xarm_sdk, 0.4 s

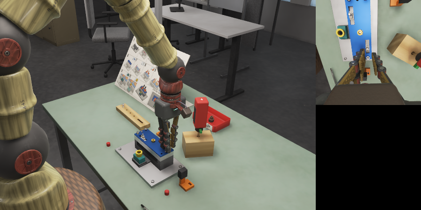R 496 -8 100, -1 0 -100, 99 -13 -1, 19. Camera -100 -562 735, 60 61 -51, 71 -70 0
arm.set_servo_cartesian([496.1, -8.3, 99.6, -179.4, 0.1, 82.5])
arm.set_gripper_position(122)

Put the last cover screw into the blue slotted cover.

arm.set_servo_cartesian([495.9, -8.1, 108.0, -179.3, 0.1, 82.5])
arm.set_gripper_position(124)
